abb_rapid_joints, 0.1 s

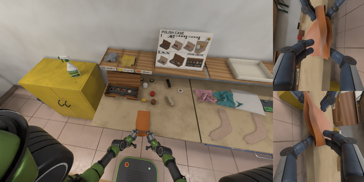R joints -19 -20 75 33 -31 -33, 378 -48 820, 77 54 -35, 41 0 91, 21, tips 0 -20 146, 12 19 147, -12 18 146. L joints -21 -20 74 32 -30 -31, 377 41 820, 77 -54 -34, -40 0 -92, 20, tips 0 19 145, 12 -18 147, -12 -19 147. Torso joints 814. Base. Camera 104 11 1811, 59 9 -80, 14 -99 0
T_ROB_R: MoveAbsJ [-19.0,-20.1,74.6,32.9,-31.2,-32.8], vmax, fine, tool0;
T_ROB_R: g_MoveTo 21.2;
T_ROB_R: Set_thumb [0.0,-19.8,145.6];
T_ROB_R: Set_index [11.5,18.8,146.8];
T_ROB_R: Set_middle [-11.5,18.3,146.5];
T_ROB_L: MoveAbsJ [-21.0,-19.9,74.2,32.3,-30.1,-31.0], vmax, fine, tool0;
T_ROB_L: g_MoveTo 20.1;
T_ROB_L: Set_thumb [0.0,18.6,145.4];
T_ROB_L: Set_index [11.5,-18.4,146.7];
T_ROB_L: Set_middle [-11.5,-18.7,146.8];
Set_torso [814.2];
Set_base [0.0,0.0,0.0];

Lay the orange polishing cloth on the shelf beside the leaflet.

T_ROB_R: MoveAbsJ [-19.0,-20.0,74.5,32.9,-31.1,-32.9], vmax, fine, tool0;
T_ROB_R: g_MoveTo 12.3;
T_ROB_R: Set_thumb [0.0,-14.3,145.6];
T_ROB_R: Set_index [11.5,13.8,146.8];
T_ROB_R: Set_middle [-11.5,13.3,146.5];
T_ROB_L: g_MoveTo 11.5;
T_ROB_L: Set_thumb [0.0,13.6,145.4];
T_ROB_L: Set_index [11.5,-13.5,146.7];
T_ROB_L: Set_middle [-11.5,-13.7,146.8];
Set_base [-0.1,0.0,0.0];
